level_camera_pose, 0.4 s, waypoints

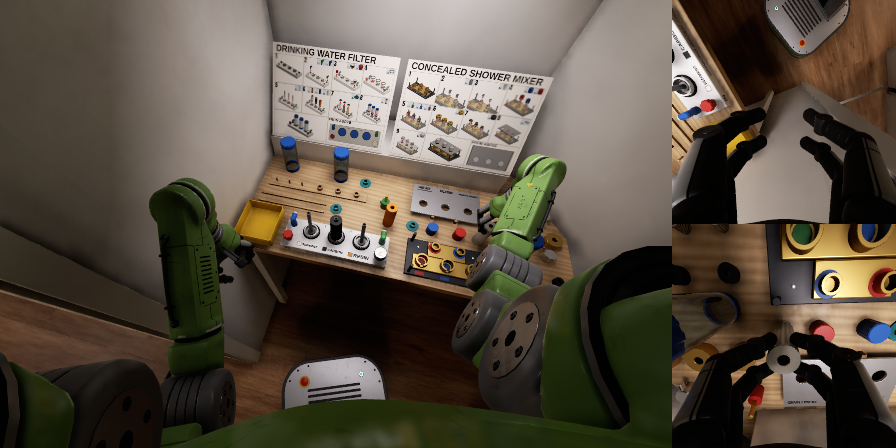R 478 751 433, 0 100 0, -97 0 24, 13, tips 19 -14 145, 18 14 145, -18 15 145, -18 -17 146. L -249 629 258, 0 100 0, -60 0 -80, 41, tips 19 29 147, 18 -28 146, -18 -28 147, -18 28 146. Base. Camera 844, 0 86 51, 100 0 0
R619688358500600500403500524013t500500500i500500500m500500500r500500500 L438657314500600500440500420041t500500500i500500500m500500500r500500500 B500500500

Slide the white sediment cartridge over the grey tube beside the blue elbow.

R620682358500600500403500524000t500505498i500492497m500491497r500511496 Lm500499500r500500501
